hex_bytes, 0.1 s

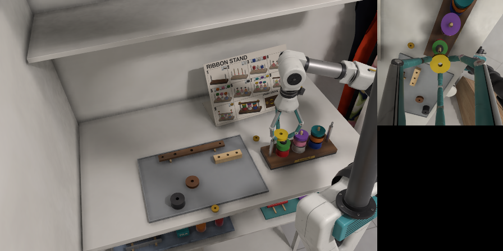R 299 965 917, 0 100 0, 16 0 -99, 48, tips 0 -30 198, 27 16 199, -26 16 199. Base. Camera 1133, -5 70 71, 100 7 0

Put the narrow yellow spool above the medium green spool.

8467DA807800800800CF1800800800800800800800800800800800800
